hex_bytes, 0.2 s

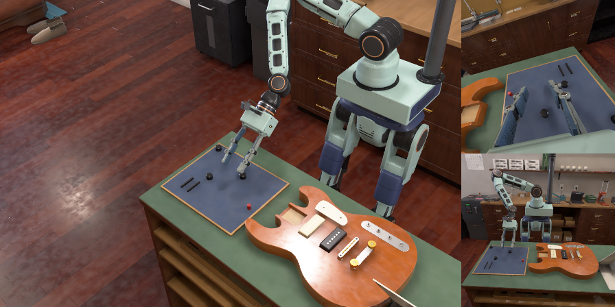R -65 1161 1238, -55 60 -58, -72 1 69, 52. Base. Camera 2097, -5 67 74, 100 7 0

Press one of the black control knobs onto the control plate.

8089E885E75981A8749F8800800800
